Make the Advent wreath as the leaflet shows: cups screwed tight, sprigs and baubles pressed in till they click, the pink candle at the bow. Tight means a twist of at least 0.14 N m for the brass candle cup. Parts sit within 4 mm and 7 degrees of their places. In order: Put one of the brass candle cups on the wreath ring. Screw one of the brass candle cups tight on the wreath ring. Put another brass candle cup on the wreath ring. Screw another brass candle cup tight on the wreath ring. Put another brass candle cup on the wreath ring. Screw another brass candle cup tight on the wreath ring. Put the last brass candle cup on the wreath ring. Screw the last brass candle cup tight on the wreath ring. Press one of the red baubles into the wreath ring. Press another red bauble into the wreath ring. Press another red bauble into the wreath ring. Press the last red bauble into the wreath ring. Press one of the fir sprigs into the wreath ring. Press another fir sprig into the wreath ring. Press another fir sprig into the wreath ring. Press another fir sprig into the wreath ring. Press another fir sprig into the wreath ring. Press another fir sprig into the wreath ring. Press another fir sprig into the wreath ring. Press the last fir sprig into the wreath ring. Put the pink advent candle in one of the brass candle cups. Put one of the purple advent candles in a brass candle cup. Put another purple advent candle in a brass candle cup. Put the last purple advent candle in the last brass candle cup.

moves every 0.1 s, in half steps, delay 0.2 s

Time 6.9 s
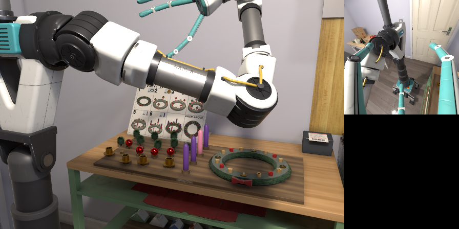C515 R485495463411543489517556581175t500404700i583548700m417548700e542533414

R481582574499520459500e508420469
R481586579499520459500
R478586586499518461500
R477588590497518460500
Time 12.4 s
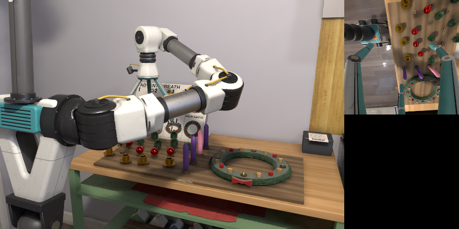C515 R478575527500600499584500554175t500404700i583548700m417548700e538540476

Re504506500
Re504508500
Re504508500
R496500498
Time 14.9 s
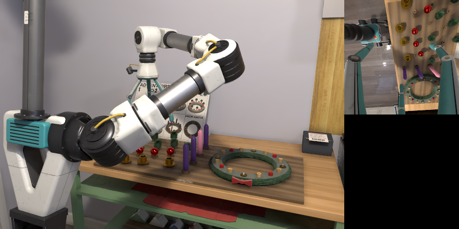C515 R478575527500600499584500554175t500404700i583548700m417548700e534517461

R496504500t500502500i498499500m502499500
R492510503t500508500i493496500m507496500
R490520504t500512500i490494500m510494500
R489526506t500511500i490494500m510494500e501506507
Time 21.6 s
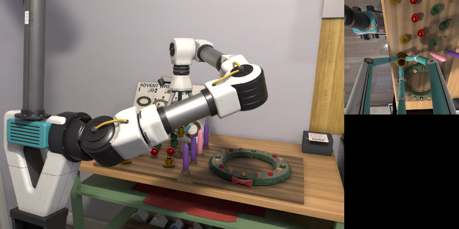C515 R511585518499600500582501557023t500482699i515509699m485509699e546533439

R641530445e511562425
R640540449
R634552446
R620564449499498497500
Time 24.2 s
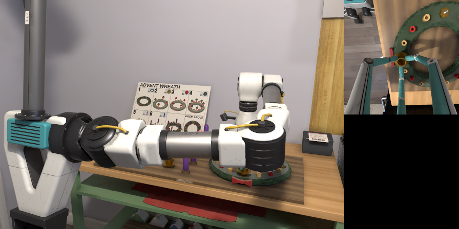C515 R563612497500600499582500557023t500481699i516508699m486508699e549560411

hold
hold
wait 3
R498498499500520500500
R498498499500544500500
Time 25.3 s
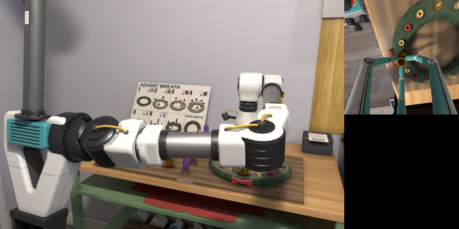C515 R563612497500600499593500538023t500481699i516508699m486508699e549560411

R501498498500644500500
R501498498500644500500
R500498500500644500500
R498498499500644500500
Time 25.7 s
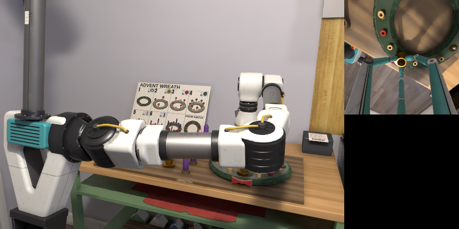C515 R564612496499600499591500459023t500481699i515508699m485508699e549560411

R500498500500644500500e501498498
R500498500501644498500i483488493m518491493
R500498500499644497500
R500498500498644499500
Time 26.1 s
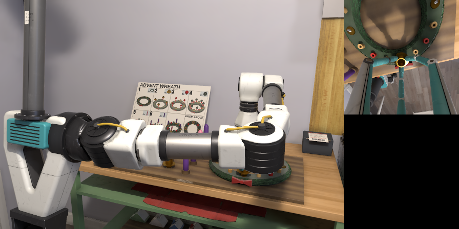C515 R563612496499600500529500404023t500481699i515509698m484508699e549561411

R500498500500644500500
R501498498500644500500
R501498498501644498500
R501498498500644500500
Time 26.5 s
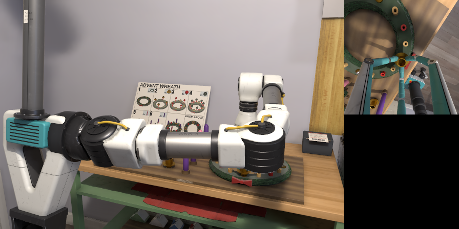C515 R563612496499600500447500415023t500482699i515509699m485509699e549560411

R501498498500644500500
R501498498500644500500
R501498498498644499500
R499498497498644499500
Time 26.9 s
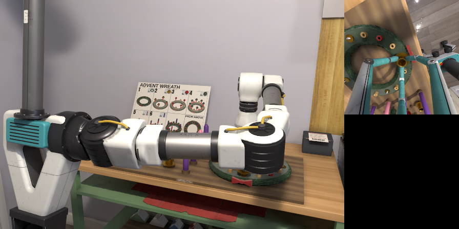C515 R563612496499600501401500484023t500483699i515510699m485509699e549561410

R499498497498644499500
R499498497500644500500
R499496497500644500500
R499496497500636500500
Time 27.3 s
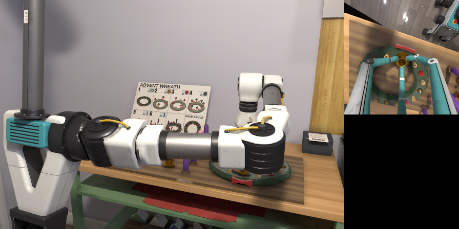C515 R563612496500600501423500564023t500483699i516509699m486510699e549561411

R498496499500596500500
Rt501513496i480488492m515487493
R498496499500516500500
hold
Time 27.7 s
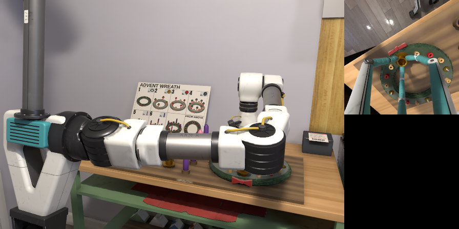C515 R563612497500600500491500600023t500483699i517509699m487510699e549561411

Rt501513496i479490493
R498498499501498498500t501510497i484492495m511491496
R498498499501484498500t500503499i495497499m504497499
R499498497500464500500t500499500i501500500m500501500
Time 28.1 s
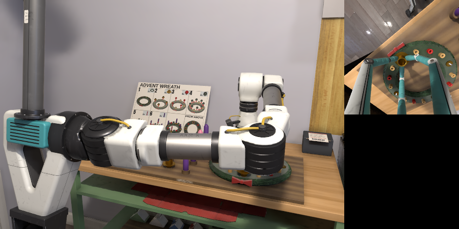C515 R563612497500600500498500600023t500482699i517509699m486509699e549561411

R499498497498428499500t500499500i501500500m499501500
R498498499498396499500t500498500i501500500m499501500
R496498498500372500500t500498500i501499500m498501500
R496496498500364500500t500497500i502500499m498502499
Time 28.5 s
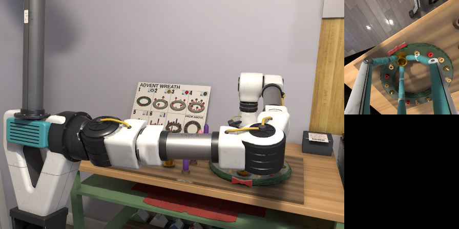C515 R563612497500600500480500598027t500481699i519511700m485509699e549562411

R496496498500362500500
R496496498501362498500m498501500
R496496500500362500500i499500500
R496498498500360500500
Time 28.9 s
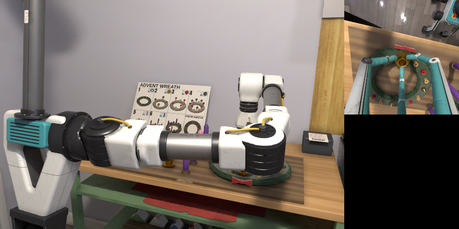C515 R563613496500600500417500556032t500478699i521510699m483511698e549562411

R498496499500360500500t500499500i499501500m499500500
R496498498500362500500
R496496498500362500500m499500500
R496496498500362500500m499500501
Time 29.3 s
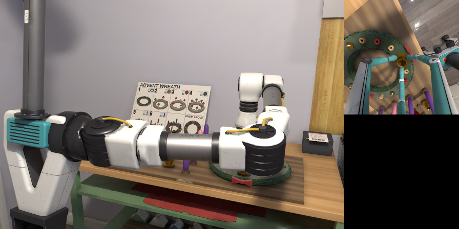C515 R563613496500600500403500476033t500477699i520511699m481512699e549562411

R496498498500362500500i501500501e501498498
R498498499502362501500
R498498499502362501500
R498498499502360501500
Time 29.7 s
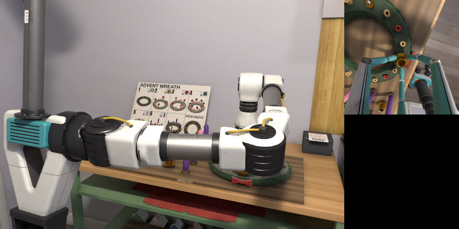C515 R563612496499600500451499413034t500476699i520512699m480512700e549562411

R498498499500360500500
R496496498500362500500
R496494498500362500500
R496496498500362500500
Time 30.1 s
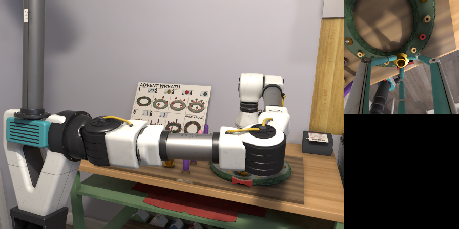C515 R564613496499600500531500405035t500476699i521512700m480512700e549562411

R496496498500362500500
R496496498500362500500
R496496498500362500500
R498496499500360500500
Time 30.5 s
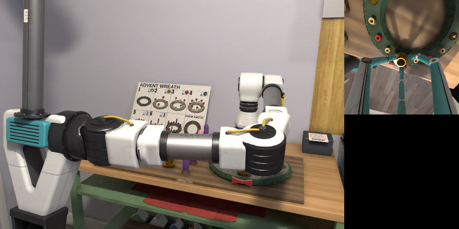C515 R564612496500600499591500458035t500476699i521512700m480512700e549562411

R498496499502360501500
R496498498500368500500
R496498498500408500500
R496498498500452500500
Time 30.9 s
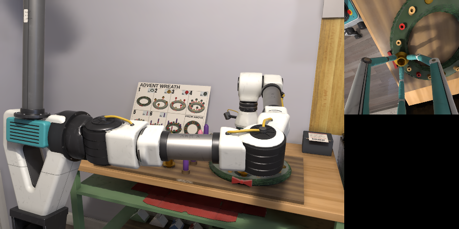C515 R564612497500600499592500539035t500476699i521512700m480512700e549563411

hold
hold
hold
R496498500500508500500t500502501i497499500m503498500
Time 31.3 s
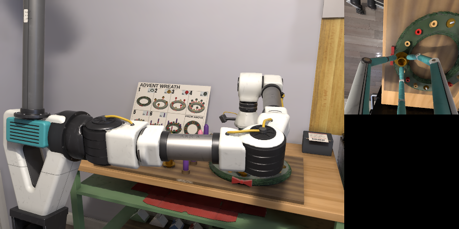C515 R563612497500600499569500572035t500476699i521512700m480512700e549563411

R495498502500522500500t500504501i495498500m505497500
R495498502500560500500t500505500i495498500m505497500
R496498500500598500500t500503499i498499499m502499499
R496496498501626498500t500506498i493496497m508495497
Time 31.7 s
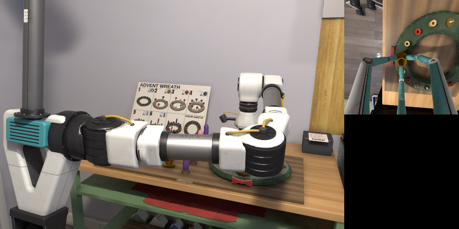C515 R563613497500600499572500569029t500479700i518511700m483510700e549563411

R496496498501638498500t500510497i487493495m513492495
R498496499500640500500t500513496i485492495m515490494
R497496501500640500500t500511497i487493496m512491496
R497496501500640500500t500510497
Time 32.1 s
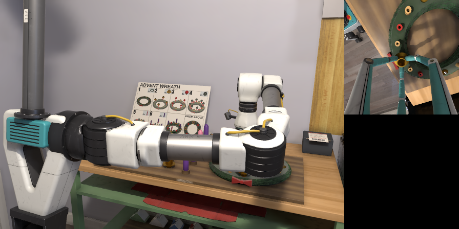C515 R563613497500600499599500511024t500481699i516509699m485510699e549563411

R497496501500640500500
R498496499500640500500i489493496m513491495
R498496499500640500500t500511497i488492496m514490495
R498496499501642498500
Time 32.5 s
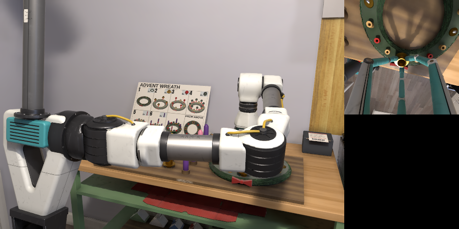C515 R563613496499600499575500434023t500482699i515509699m485510699e549563412

R497496501501642498500t500512496i486491495m515489494
R497494501500642500500t500514496i483490494m517487493
R498496499500640500500t500514495i482489493m518486492
R498496499500640500500e502496501
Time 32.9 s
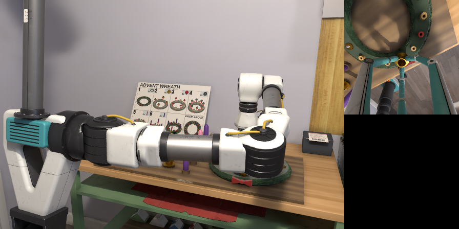C515 R563613496499600500501500400023t500482699i515509699m485510699e549564411

R497496501500640500500
R497494501500640500500
R497496501500640500500
R497494501500640500500
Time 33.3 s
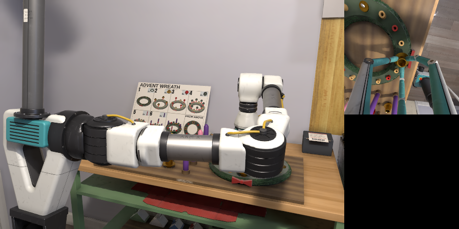C515 R563613496499600501427500432023t500483699i515510699m485509699e549563411

R497494501500642500500
R498494499500642500500
R498494499500640500500
R498494499500640500500
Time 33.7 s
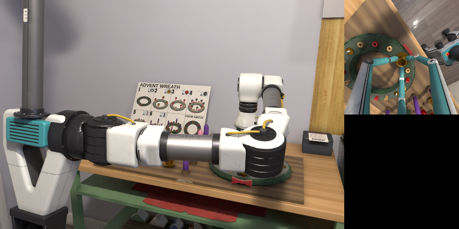C515 R563613496500600501400499509023t500482699i516509699m486509699e549563411

R497496501498640499500
R497496501498640499500
R497494501500634500500
R496494498501594498500i481491493m515488493
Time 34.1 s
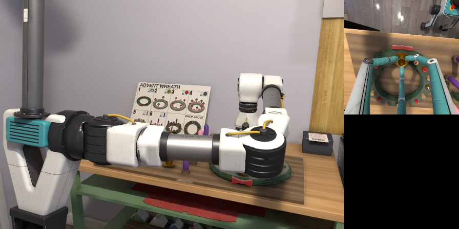C515 R563613497500600501440500580023t500482699i516509699m486509699e549564411

R496494498501550498500
Rt500512497i484492494m513490495e502494496
Rt500510498i487494496m510491496
hold
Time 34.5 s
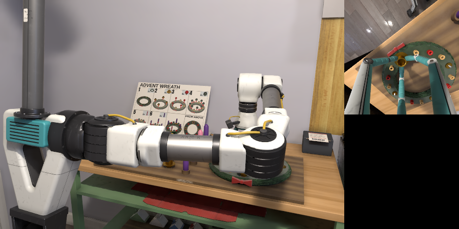C515 R563613497501600500496500600023t500481699i516509699m486508699e549564412

Rt500511497
Rm511492495
hold
hold
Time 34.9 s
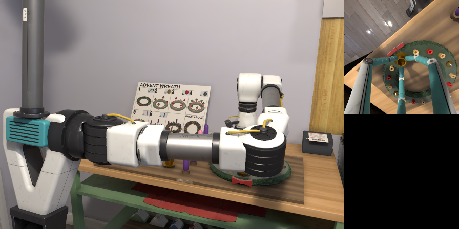C515 R563613497501600500498500600023t500481699i516509699m485508699e549563411

hold
R496494498
hold
Ri488493495
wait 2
R496494498500484500500t500505499i494496498m506496498
R496494498500464500500t500501500i500500501m500500501
R498494499500428500500t500499500i501500500m499501500
R498494499500396500500t500498500i502500500
R497496501500372500500t500498500i502500499m499501499
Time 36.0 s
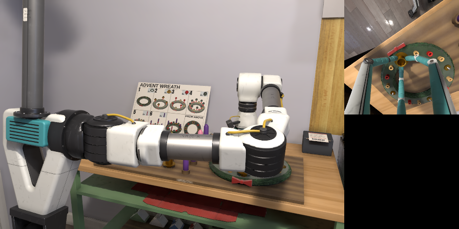C515 R563613497501600500485500599026t500480700i516510700m484508700e549563411

R496496500500364500500t500497500i502501500m498501500
R496498498500362500500i502501500m497502500
R496498498500362500500m497502500
R496498498500360500500i501501500
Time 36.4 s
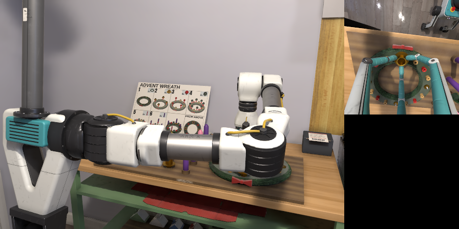C515 R562612497500600501423500564031t500477700i519511699m482510699e549563412

R498496499500360500500
R496496498500360500500
R498496499501362498500
R496496498501362498500
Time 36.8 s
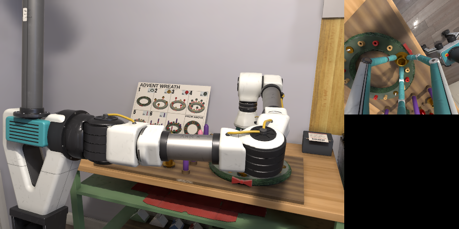C515 R563612496499600501401499486034t500476700i520512700m480511699e549563412

R498496499500362500500
R496496498500360500500
R498496499500360500500
R496496498502360501500e502496496
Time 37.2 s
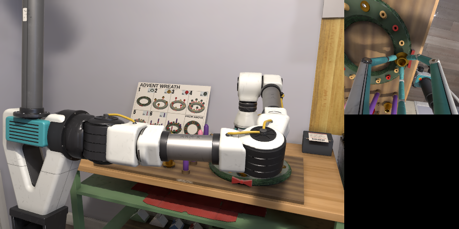C515 R563612496499600500443500418034t500476700i520512700m480511699e549564412

R496496498500362500500
R496498498500362500500
R496498498500362500500
R496498498500360500500
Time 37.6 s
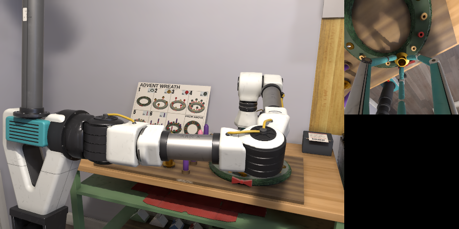C515 R563612496499600500522500402034t500476700i520512700m480511699e549563412

R498498499500360500500
R497496501500360500500
R498498499500362500500
R496498498500362500500
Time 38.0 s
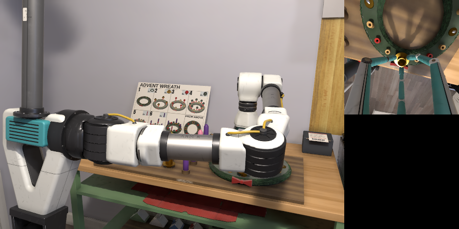C515 R563612496500600499587500451034t500476700i520512700m480511699e549564412

R496498498500362500500
R498496499500360500500
R498496499500368500500e501496498
R498496499500406500500
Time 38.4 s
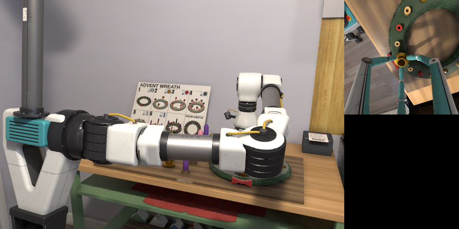C515 R563612497501600499595500530034t500476700i520512700m480511699e549564412

hold
hold
hold
hold
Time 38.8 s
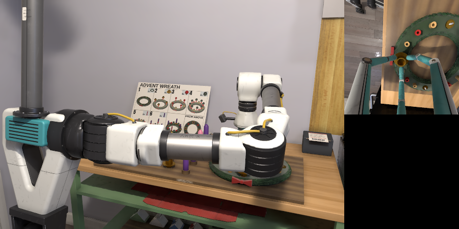C515 R563612497501600500568500573034t500476700i520512700m480511699e549563412

hold
hold
R498498499
R496500498
hold
R496498498
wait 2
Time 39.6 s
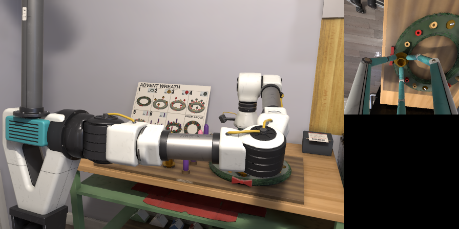C515 R563613497501600499568500573034t500476700i520512700m480511699e549563412

R496496498500508500500t500505500i496497500m504498500
R496498498500522500500
R496498498500560500500t500505500i496498500m504498500
R496498498500598500500t500503499i497499499m502499499
R496496498500626500500t500508497i490495496m509494496
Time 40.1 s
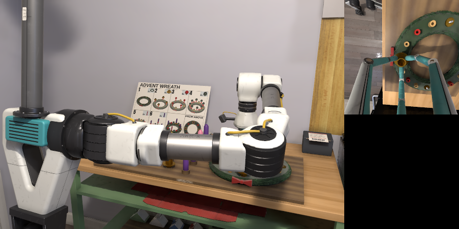C515 R563613497501600499574500568027t500480700i517509700m483510699e549563412

R496496498500636500500t500513495i483491493m516490493
R498494499500640500500t500509497i486494495m512492496
R496494498500640500500m512492496
R496494498501640498500i486495495
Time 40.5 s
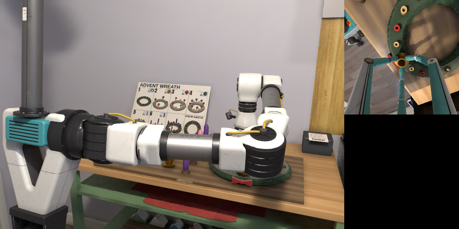C515 R563613497500600499600500502023t500483699i516508699m484510698e549564412

R496494498501640498500
R496494498501642498500i484495495m513492496
R496494498500642500500i485495495m512492496
R496494498500640500500i485496495
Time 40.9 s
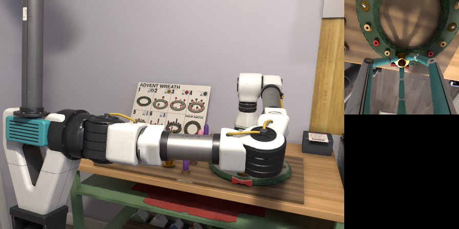C515 R563613496500600499569500428023t500483699i517508699m484510699e549564412

R494494498500640500500i484495495m513492495
R494494498500640500500t500510497i482494494m515491495
R494494498500640500500t500512496i480493493m516490493
R494494498500640500500t500513496i478493492m517489493
